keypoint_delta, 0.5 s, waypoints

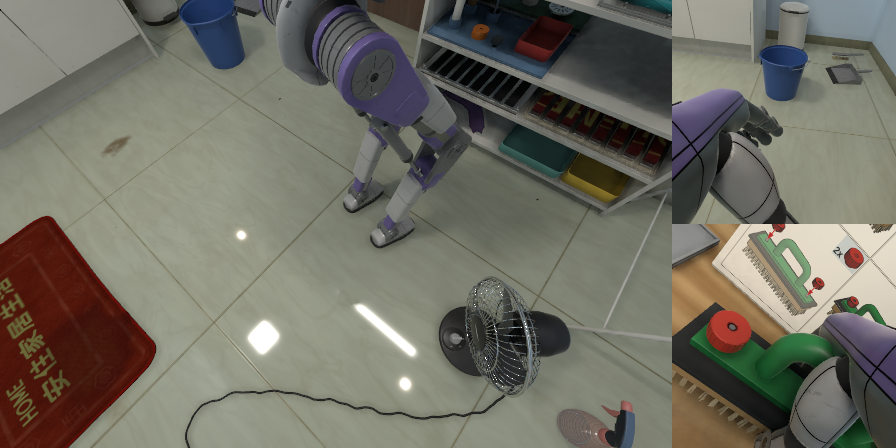R 803 173 766, 4 99 -12, 64 7 77, 46, tips 16 10 124, 21 71 125, 4 71 124, -12 70 121. L 76 421 990, 24 80 55, 94 -4 -35, 96, tips 15 12 123, 21 -106 124, 4 -106 125, -13 -107 122. Base. Camera 1013, -6 90 44, 100 6 0

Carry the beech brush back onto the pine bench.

R499514500511502513492499490t501540491i499478493m501490496r500494498 L500500500t500500500m500500500r500500500 B500500500
